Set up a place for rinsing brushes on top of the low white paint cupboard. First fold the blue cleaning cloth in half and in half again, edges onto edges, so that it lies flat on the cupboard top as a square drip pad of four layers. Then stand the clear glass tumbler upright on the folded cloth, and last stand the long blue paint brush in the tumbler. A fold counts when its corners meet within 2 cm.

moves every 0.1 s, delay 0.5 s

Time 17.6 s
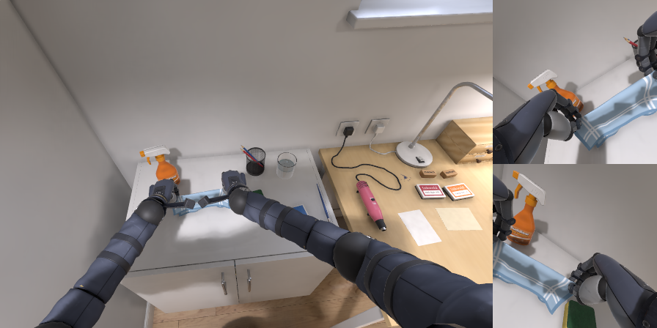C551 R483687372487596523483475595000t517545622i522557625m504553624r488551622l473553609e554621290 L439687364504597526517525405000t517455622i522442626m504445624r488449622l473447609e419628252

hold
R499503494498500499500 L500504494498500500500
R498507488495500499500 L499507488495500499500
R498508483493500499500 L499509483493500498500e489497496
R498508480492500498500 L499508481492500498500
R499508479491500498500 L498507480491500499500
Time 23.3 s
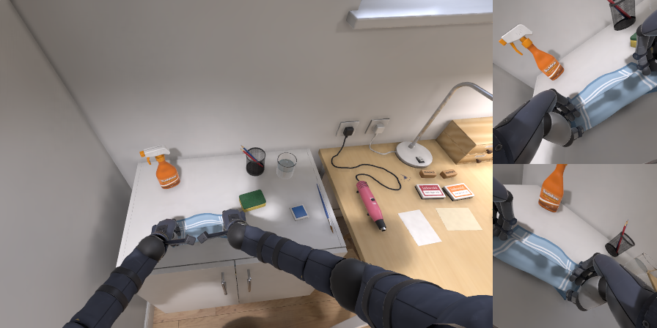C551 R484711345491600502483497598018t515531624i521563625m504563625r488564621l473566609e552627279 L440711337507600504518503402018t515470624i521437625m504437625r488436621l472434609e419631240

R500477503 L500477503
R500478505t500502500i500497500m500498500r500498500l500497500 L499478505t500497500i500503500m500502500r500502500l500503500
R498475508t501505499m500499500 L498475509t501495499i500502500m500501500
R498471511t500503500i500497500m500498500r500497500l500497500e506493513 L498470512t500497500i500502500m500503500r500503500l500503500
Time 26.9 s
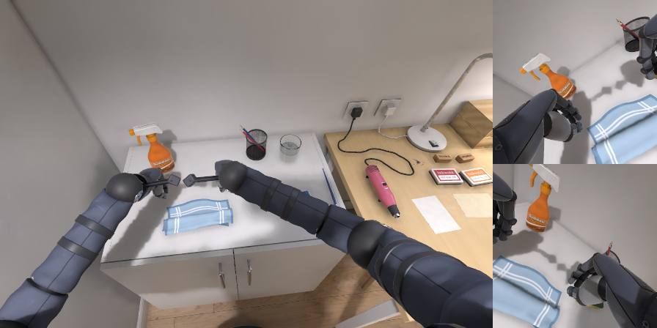C551 R481663359491600502483497598003t515538624i521556626m504556626r488556622l472558609e561616294 L437663353508600504518502402001t515461624i521445626m504445625r488444622l472442609e405621253

R500519500e500520501 L500519500e499519501
R500515500e501519502 L500515500e499519501
R501509500e501514502 L500509500e499515501
Re500506501
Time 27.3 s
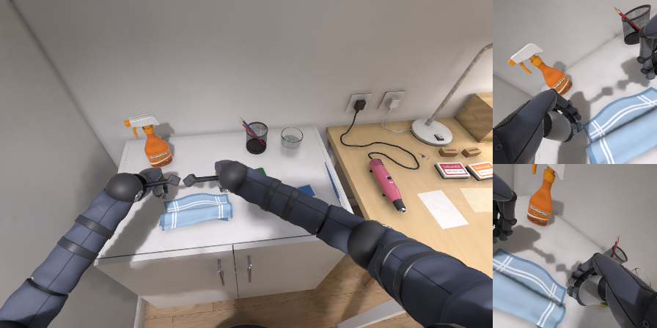C551 R481663359491600501483497598003t515538624i521556626m504556626r488556622l472558609e561617294 L437663352508600503518502402001t515461624i521445626m504445625r488444622l472442609e405622253

R500500500
hold
hold
R500510500500499499500 L501511500
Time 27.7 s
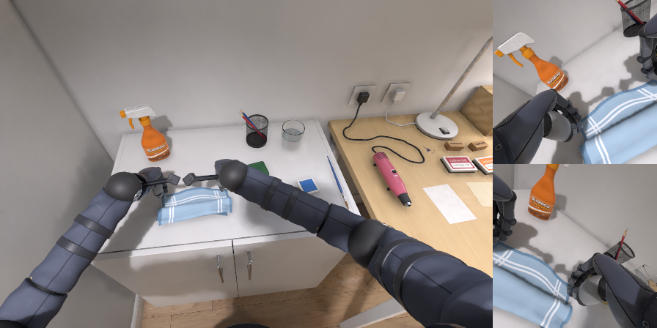C551 R481661359491600501483497598003t515538624i521556626m504556626r488556622l472558609e561617295 L437661352508600503517502402001t515461624i521445626m504445625r488444622l472442609e404621253

R500518500 L501519500501500501500
R500518500 L501519500
R500513500 L500513500
R500508499 L500507499
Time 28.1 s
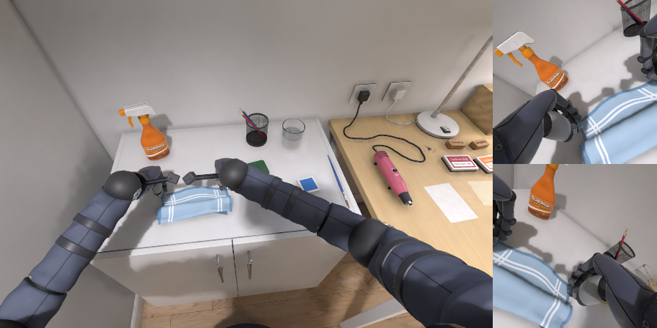C551 R481661359491600502483497598003t515538624i521556626m504556626r488556622l472558609e561617295 L437661353508600504518502402001t515461624i521445626m504445625r488444622l472442609e404621253

hold
hold
hold
L500501500
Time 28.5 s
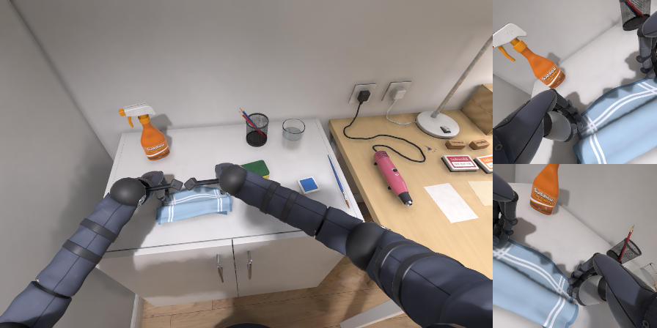C551 R481668359492600501482497598003t515538624i521556626m504556626r488556622l472558609e560618293 L437668353507600504518503402001t515461624i521445626m504445625r488444622l472442609e406623252

R501501500
hold
R500502500 L501501500
hold
L500501500
R500502501 L500502501
R500502503 L499501503m499499501
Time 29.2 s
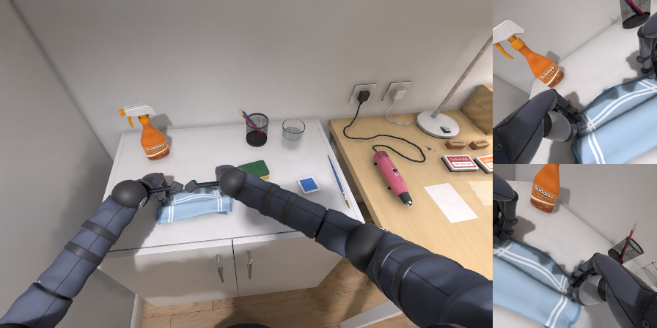C551 R481669359492600502482497598003t515538624i521556626m504556625r488556622l472558609e560618293 L437669353507600504518503402001t515461624i521445626m504445625r488444622l472442609e406623252

R499502506501500500500 L499501506
R499502509 L499501509501500500500
R498502512501500501500 L498501512502500500500m500498501
R498502516502500501500 L497501516502500500500
R497502519502500500500 L497501519502500500500
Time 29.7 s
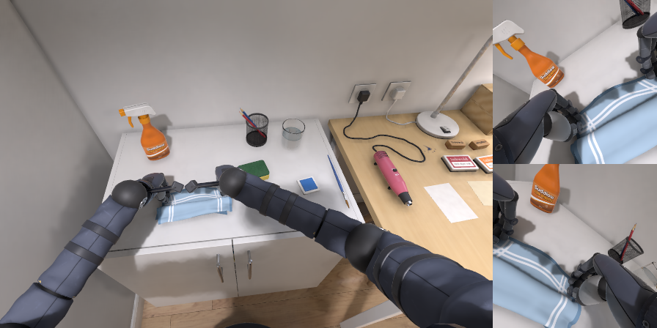C551 R481669360492600502482497598002t515538624i521556626m504555625r488556622l472558609e559618293 L437669353507600505518503402001t515461624i521445626m504445625r488444622l472442609e407623252

R497501521502500500500 L497501520503500500500
R497501522503500500500m500501501 L497501521503500501500m500498501
R497501522503500500500 L497500522503500501500
R496501522503500501500 L497500523
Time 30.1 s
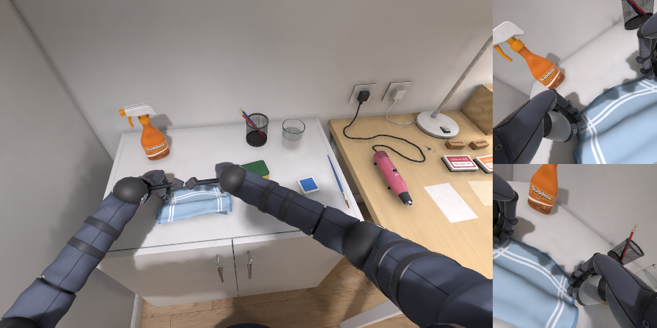C551 R481669364491600503482495598002t515538624i521556626m504555625r488556622l472558609e557617295 L436669357507600506518505402001t515462624i521445626m504445625r488444622l472442609e408622256

R496501522503500501500 L496500522503500500500t500501501
R497500521503500500500 L497500521503499501500m500499500
R498500519503500500500 L497500519503499501500t500501500m500500499
R498500517 L497500516m500501500
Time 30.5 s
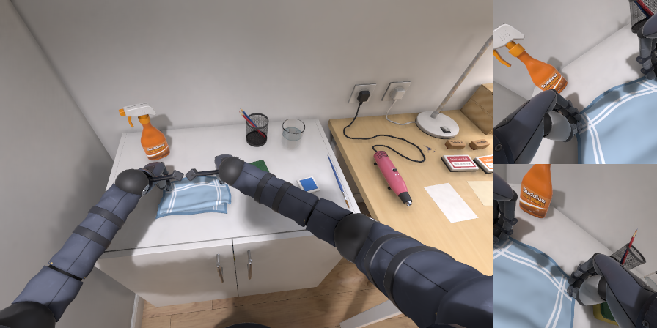C551 R479669373491599507482492598002t515538624i521556626m504555626r488556622l472558609e553614298 L435669366506599510517509402002t515461624i521445626m504444626r488444622l472442609e411621262

R498500514502500501500 L498500513502500500500m500501500
R498499510m500500499 L499500510
R499500506 L499500506t500499500
R499500504501500500500 L499500504
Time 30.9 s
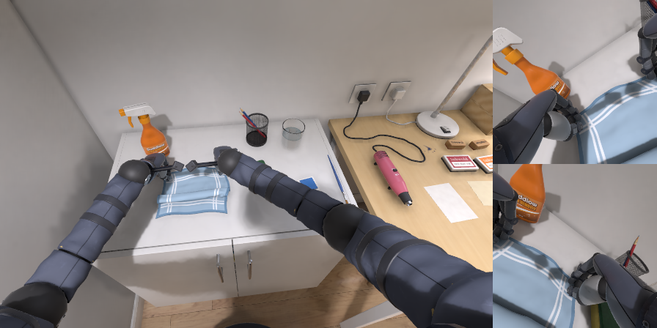C551 R478669382491599511482488598002t515538624i521556626m504556626r488556622l472558609e547610301 L434669376506599514518512402003t515462625i521445626m504443626r488444622l472442609e414619268

hold
hold
hold
hold
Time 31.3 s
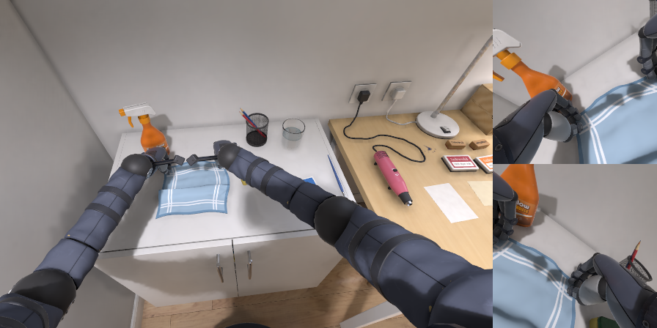C551 R477669387490599513482486597002t515538624i521556626m504556626r488556622l472558609e544608302 L433669381506599516518514403003t515462624i521445626m504444626r488444622l472442609e415618271

hold
hold
hold
hold
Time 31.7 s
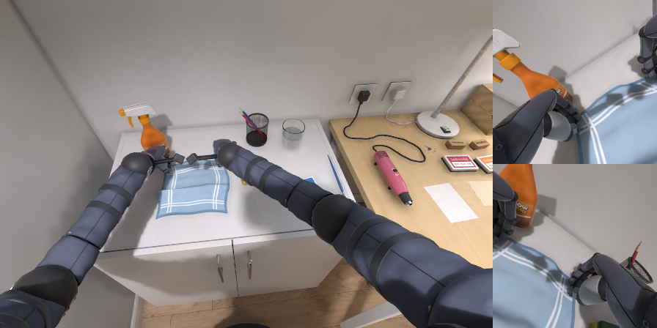C551 R477669388490599513482485597002t515538624i521556626m504556625r488556622l472558609e543608303 L433669382505599516518515403002t515461624i521445626m504444626r488444622l472442609e416618272

R500500500502500500500 L500500500502500501500
R500501500506500501500 L500500501506500501500
R500501501509500502500 L500501502509500501500
R500501501509500502500 L500501503510500502500t500501500
R500502502509500502500 L500501505509500502500
R500502503507500501500 L500500507507500501500
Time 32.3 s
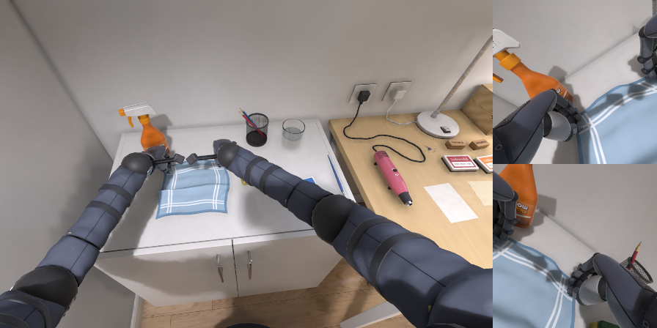C551 R477668388490599514482485597002t515538624i521556626m504556625r488556622l472558609e543608303 L433669382505599516518515403002t515461624i521445626m504444626r488444622l472442609e416618272

R500502503505500500500 L499500507505500501500
R499501503t499498500 L499501505
R500501503 L499501504
hold
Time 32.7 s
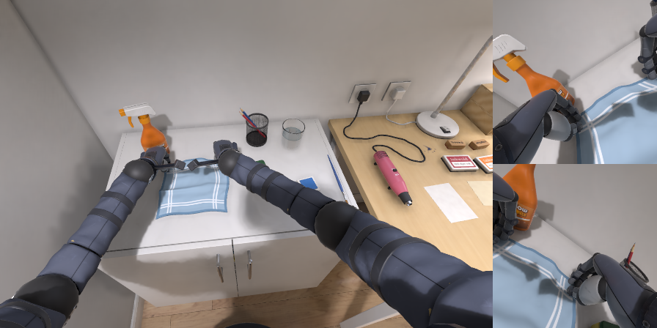C551 R477668389487596526483472594002t515539624i521556626m504556625r488556622l472558609e545612300 L432668383503596529517528406002t515461624i521445626m504444626r488444622l472442609e417621268

hold
Rt500498501 L501500500
hold
R500498499t500497501l500501500 L500497500l500499500
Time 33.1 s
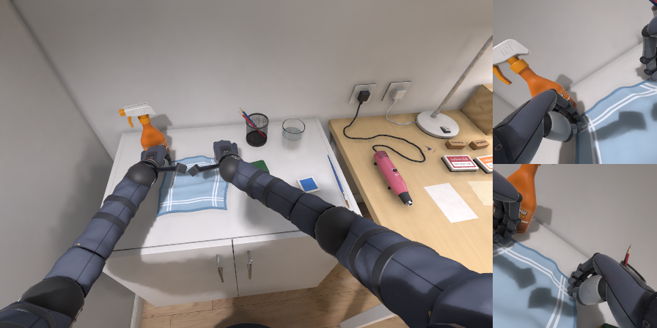C551 R477668390487594532483466593001t515540624i521556626m504556625r488556622l472558609e545612299 L432668386502594534517534407002t515462624i521445626m504444626r488444622l472442609e418621269

R500491498t500496501 L500490498t500502501
R501484496i500501499m500501500r500501500 L501484496t500502500i500499500m500499500r500499500
R501482492498501500500t500500499i500501500 L501483492498501500500t500501500
R502486490496501500500t500498499i500504500m500504500r500504500l500503500 L501486490496501499500t500503500i500496500m500496500r500496500l500497500
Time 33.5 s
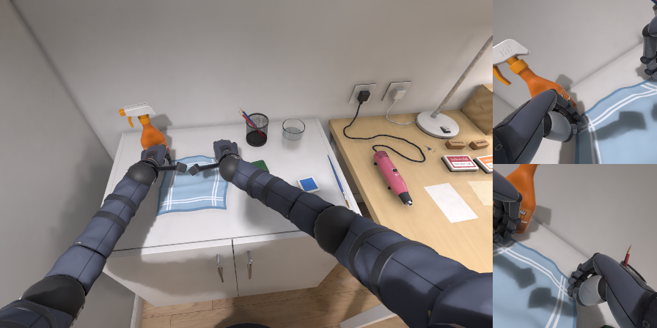C551 R477668391487594532483466593002t515539624i521556626m504556625r488556622l472558609e545612299 L432668386502594534517534407002t515462624i521445626m504444626r488444622l472442609e419621269

R501492491496501500500 L502492491496501499500
R502498493496501500500t500495500i500505500m500505500r500505500l500506500 L501497492496501499500t500505500i500494500m500495500r500495500l501494500
R502499491495501499500 L502499491495501499500
R502498489494501499500t500495500i500505500m500505500r500505500l500506500 L502499489494501499500t500505500i500495500m500496500r500496500l500495500
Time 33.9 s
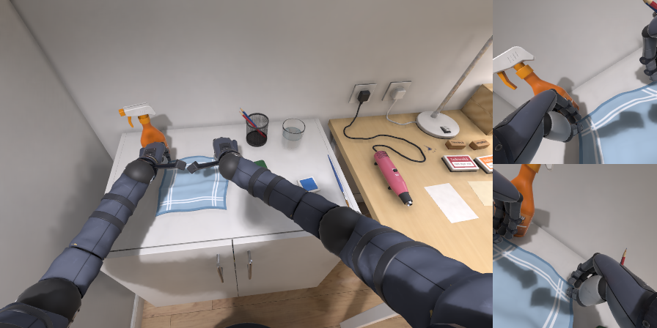C551 R477663389487594531483467593006t515536625i521556625m504556625r488557622l472559609e548613299 L432663384502594533517533407004t515463625i521444626m504444626r488443622l472441609e416621267

R502499487493501499500i500504500 L502499488493501499500m500496500r500496500
R502499487493501499500t500494500i500506500m500506500r500506500l500505500 L502499487493501499500t500505500i500496500m500495500r500495500l500496500
R502499488493502499500i500504500 L502499488493502499500i500496500m500496500r500496500l500496500
R503499488493502499500t500494500i500505500m500505500r500506500l500505500 L502499488493502499500t500505500i500495500m500496500r500496500l500495500
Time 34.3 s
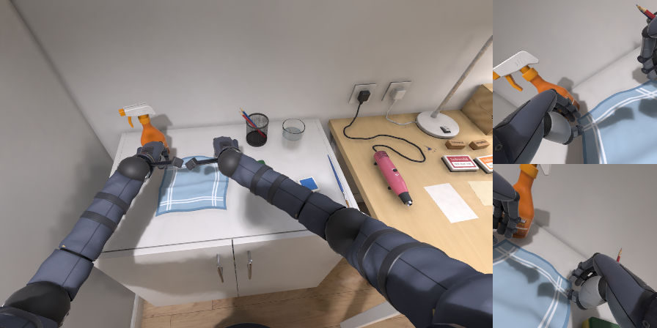C551 R478661385488596525485474595015t515532624i521561625m504562625r488562621l472565609e551613298 L433661380504596527516526405015t515468625i521438626m504438626r488438621l473435609e413620266

R502499487493501500500 L502498488493501499500t500504500i500496500m500496500r500496500l500496500
R503499487493501499500t500495500i500505500m500505500r500505500l500505500e504499502 L502499487493501499500t500505500i500496500m500496500r500495500l500496500
R503499488493501499500 L502499487493502499500t501505500i500496500m500495500r500495500l500496500
R502498490495501499500 L502499490494501499500r500497500
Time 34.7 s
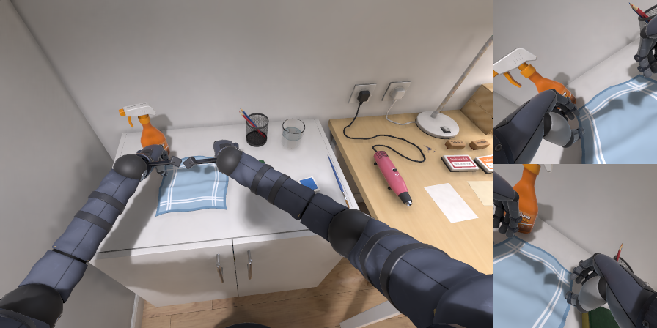C551 R479660379490598515486484598027t515526624i521568625m504568625r488568622l472570609e552614298 L434660374506598517514516402025t515473625i521433626m504433626r487432621l472431609e410619265

R501499494497501499500 L501499495
hold
hold
R498507502500500501500 L499507501500501500500
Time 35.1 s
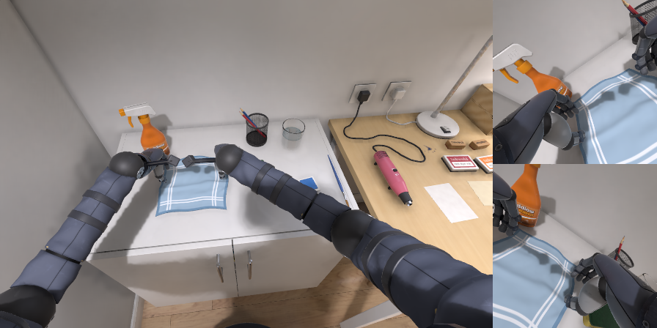C551 R480660373491599505488494599038t515521624i521573625m504573625r488574622l472576609e553614298 L435660368508600506512505401036t515479625i521428626m504428626r487427622l472425609e408618265

R498514504 L498514502
R498514504 L498515502
R499511502 L499512501
R500509501 L500509500
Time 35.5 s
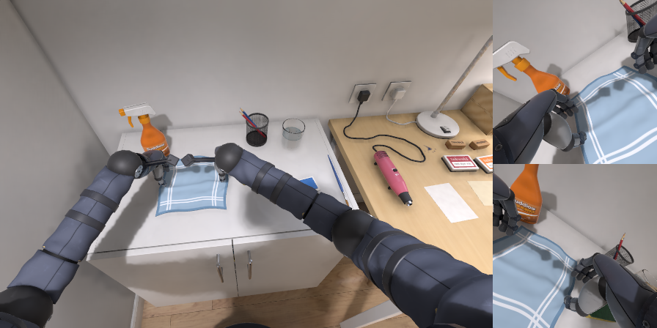C551 R480660371492600502489497599039t515520624i521574625m504574625r488575622l472576609e553614298 L436660367508600504512503401039t515481625i521426626m504426626r487425622l472424609e408618264

R500508500 L500508500
R500505500
hold
hold
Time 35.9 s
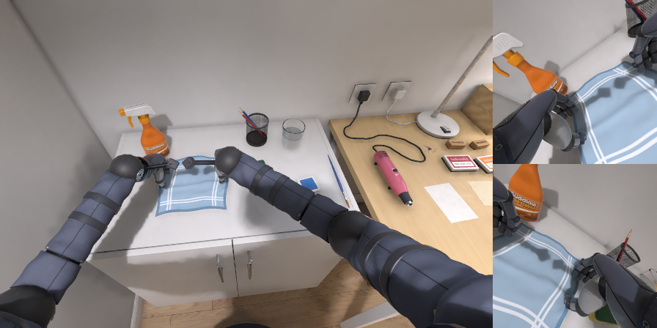C551 R480665372491600502489497599039t515520624i521574625m504574625r488575622l472576609e551614297 L435665367508600504511503401039t515481625i521426626m504426626r487425622l472424609e409619264

hold
R500500499 L500501499
R500503500 L500503500
R499505500 L500503500
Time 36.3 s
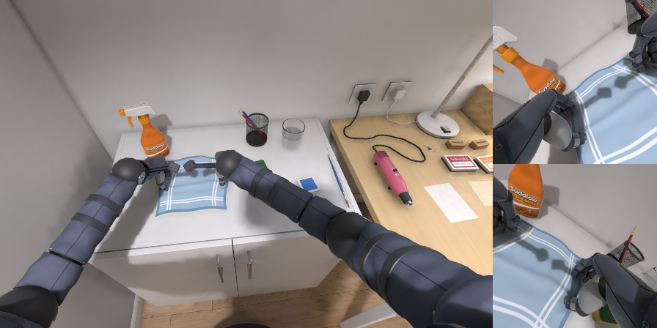C551 R480668373491600502489497599039t515520624i521574625m504574625r488575622l472576609e551615297 L435668367508600504511503401039t515481625i521426626m504426626r487425622l472424609e410619264

R499504500 L501502500
R500504500 L501502500
R500505500 L500502500
Rt501500501 L500503500
hold
R501506499t501503500i500498500r500494500l501494500 L500504500t500496500i500502500m500501500r500507500l500506500
